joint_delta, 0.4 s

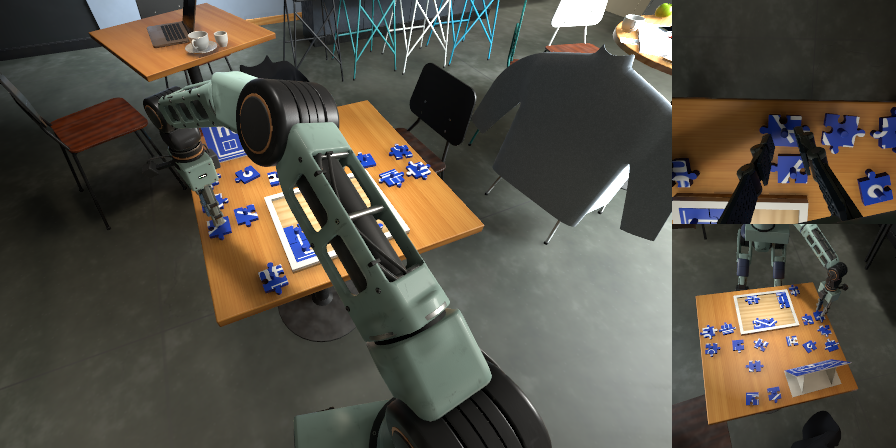R joints -20 61 24 57 -23 67 -78, 594 336 59, 0 0 -100, 87 50 0, 33. Torso joints 280. Base. Camera -3 123 663, 64 -10 -76, -16 -99 0

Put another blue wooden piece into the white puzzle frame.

R498522495500496478501467
